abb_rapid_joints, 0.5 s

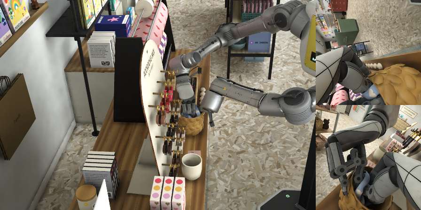R joints -6 60 -1 114 93 -63 -42, 458 -411 89, -1 17 -99, 55 82 14, 1, tips 16 34 134, 18 53 135, 7 48 69, -11 46 61. L joints 70 -13 -77 61 112 -47 -138, 405 -418 94, 11 -81 -58, 99 2 17, 0, tips 17 -39 135, 21 -54 136, 7 -49 68, -12 -47 60. Torso joints 905. Camera 1417 676 1140, -48 -67 -56, -79 61 -6
T_ROB_R: MoveAbsJ [-6.4,60.4,-1.4,113.7,92.8,-62.6,-42.1], vmax, fine, tool0;
T_ROB_R: g_MoveTo 0.6;
T_ROB_R: Set_thumb [15.8,34.0,134.1];
T_ROB_R: Set_index [18.5,53.2,134.9];
T_ROB_R: Set_middle [7.1,48.4,68.5];
T_ROB_R: Set_ring [-10.6,46.0,61.2];
T_ROB_L: MoveAbsJ [69.9,-12.6,-77.0,61.0,112.1,-47.0,-138.5], vmax, fine, tool0;
T_ROB_L: g_MoveTo 0.0;
T_ROB_L: Set_thumb [16.5,-38.9,135.1];
T_ROB_L: Set_index [21.2,-54.5,135.6];
T_ROB_L: Set_middle [6.8,-49.1,67.5];
T_ROB_L: Set_ring [-11.6,-46.6,59.9];
Set_torso [904.7];

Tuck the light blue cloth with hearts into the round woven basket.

T_ROB_R: MoveAbsJ [-6.3,60.3,-1.5,113.6,92.9,-62.6,-42.2], vmax, fine, tool0;
T_ROB_R: g_MoveTo 22.6;
T_ROB_R: Set_thumb [13.9,23.8,134.2];
T_ROB_R: Set_index [16.2,76.5,135.3];
T_ROB_R: Set_middle [7.1,47.8,78.4];
T_ROB_R: Set_ring [-10.6,43.3,71.4];
T_ROB_L: MoveAbsJ [69.9,-12.7,-77.1,60.9,112.0,-47.0,-138.6], vmax, fine, tool0;
T_ROB_L: g_MoveTo 0.5;
T_ROB_L: Set_thumb [18.7,-54.2,130.5];
T_ROB_L: Set_index [21.1,-40.6,130.3];
T_ROB_L: Set_middle [6.9,-49.1,67.4];
T_ROB_L: Set_ring [-11.6,-46.7,59.8];
